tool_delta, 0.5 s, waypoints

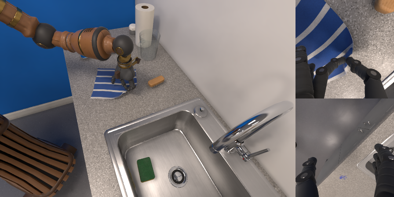R -148 372 -206, 0 100 0, 35 0 94, 126, tips 0 -75 145, 23 74 147, 0 74 147, -23 74 147. L -68 560 486, 1 100 0, 75 0 -67, 0, tips 0 12 145, 23 -89 140, 0 -4 147, -23 -78 145. Camera 1507, 5 80 60, 100 -6 0

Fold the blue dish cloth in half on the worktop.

R501501499500500500500 L499431488501499475500t500468479i500500500m500544462r500500500
